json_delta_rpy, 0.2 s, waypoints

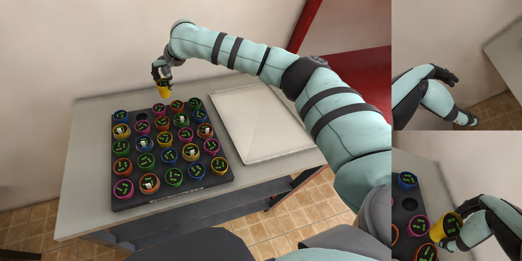R 622 -84 160, -1 0 -100, 85 52 -1, 43, tips 13 10 105, 18 66 105, 4 65 105. L 429 350 263, 0 0 -100, -97 -26 0, 68, tips 13 1 105, 18 -80 106, 3 -80 106. Base. Head -18 48. Camera 107 -23 556, 58 -21 -79, -31 -95 2

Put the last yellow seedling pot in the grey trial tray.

{"right": {"position": {"x": -6.8, "y": 44.2, "z": 0.0}, "rotation": {"roll": 0.2, "pitch": -0.6, "yaw": 4.5}, "grip": 0.36, "thumb": {"thumb_x": 1.0, "thumb_y": 16.3, "thumb_z": -2.1}, "index": {"index_x": -0.5, "index_y": -12.1, "index_z": -1.9}, "middle": {"middle_x": 0.1, "middle_y": -5.9, "middle_z": -1.2}}, "left": {"position": {"x": -0.3, "y": -0.7, "z": 0.3}, "rotation": {"roll": 0.1, "pitch": -0.1, "yaw": 0.0}, "thumb": {"thumb_x": 0.1, "thumb_y": 0.0, "thumb_z": 0.0}, "index": {"index_x": 0.0, "index_y": -0.2, "index_z": 0.0}, "middle": {"middle_x": 0.1, "middle_y": -0.2, "middle_z": 0.0}}, "base": {"forward": 0.2, "left": 1.0, "turn_left": 0.0}, "head": {"pan": 0.5, "tilt": 0.0}}
